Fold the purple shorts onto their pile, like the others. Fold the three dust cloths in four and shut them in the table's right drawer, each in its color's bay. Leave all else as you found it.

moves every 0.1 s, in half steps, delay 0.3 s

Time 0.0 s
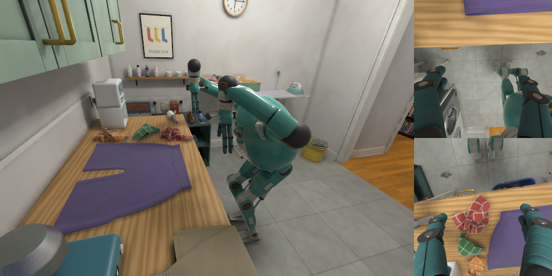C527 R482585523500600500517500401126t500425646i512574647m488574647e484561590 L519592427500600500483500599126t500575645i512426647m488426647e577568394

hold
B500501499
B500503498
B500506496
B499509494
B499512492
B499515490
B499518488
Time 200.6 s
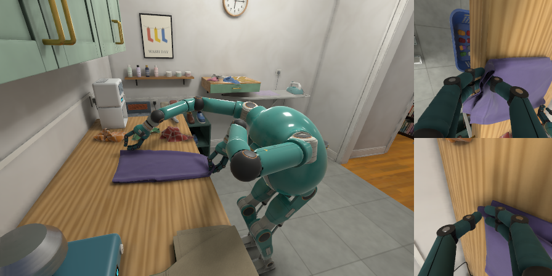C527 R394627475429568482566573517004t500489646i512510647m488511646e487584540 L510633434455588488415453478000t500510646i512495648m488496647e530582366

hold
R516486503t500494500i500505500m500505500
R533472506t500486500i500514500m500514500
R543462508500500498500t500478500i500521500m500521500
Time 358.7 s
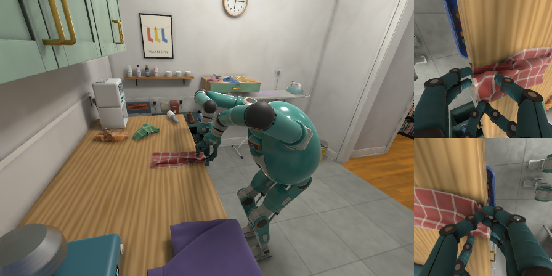C527 R494630477483597483595521522000t500493645i512507647m488504647e491578561 L497632459458591500410458491040t500529645i512473646m488472646e542551392

L501506504497500514500
L502508502497502514500
L502510502497502514500
L501512504498500512500e487506514
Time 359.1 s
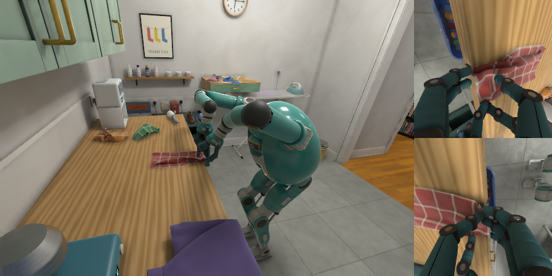C527 R494630477483597483595521522000t500493645i512507647m488504647e491578561 L498633460447585497415447493040t500529645i512472646m488472646e541551395

L500514502498500510500e489504514
L500514500499500508500
L500518500499500506500
L498520500499500504500
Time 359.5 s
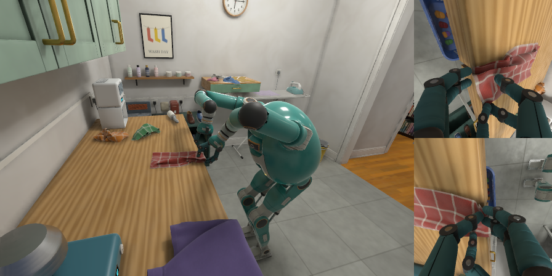C527 R494630477483597483595521522000t500493645i512507647m488504647e491578561 L498636460440580496421439494040t500529645i512472646m488472646e538553397

hold
L500504500
hold
hold
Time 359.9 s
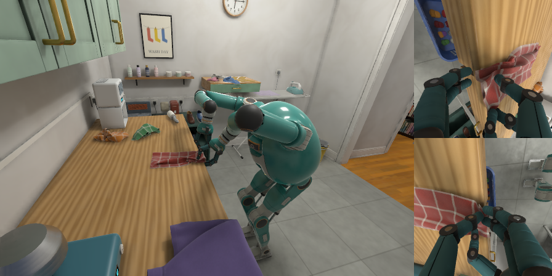C527 R494630477483597483595521522000t500493645i512507647m488504647e491578561 L497639460436577495423436495040t500529645i512472646m488472646e536555399

hold
hold
hold
L498500500
L498502500
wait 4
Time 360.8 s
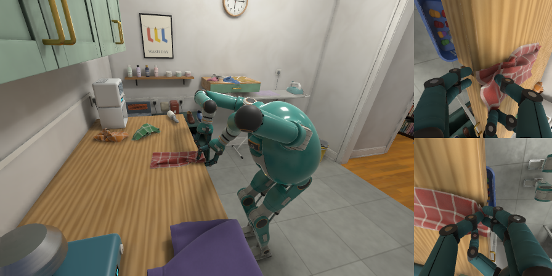C527 R494630477483597483595521522000t500493645i512507647m488504647e491578561 L497640460436577495423436495040t500529645i512472646m488472646e535556399

L498502500
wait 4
Lt500495500i500505500m500504500
hold
L502500502t500495500m500504500
Lt500495500i500504500m500504500
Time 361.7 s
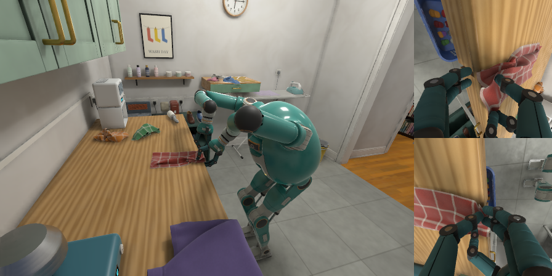C527 R494630477483597483595521522000t500493645i512507647m488504647e491578561 L497640460436577495423436495040t500529645i512472646m488472646e535556399

L504498501t500495500i500504500m500504500
Lt500495500i500504500m500504500
L502500500t500494499i500504500m500504500
L502500500500500500500t500494499i500504500m500504500
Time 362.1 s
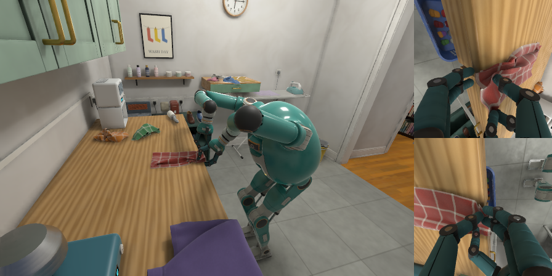C527 R494630477483597483595521522000t500493645i512507647m488504647e491578561 L497640461436577495423436495031t500525646i512477646m488476646e535556399

L504500501t500494499i500505500m500504500
L504500501t500499500i500499500m500504501
L504500501m500504501
L504500501m500505500
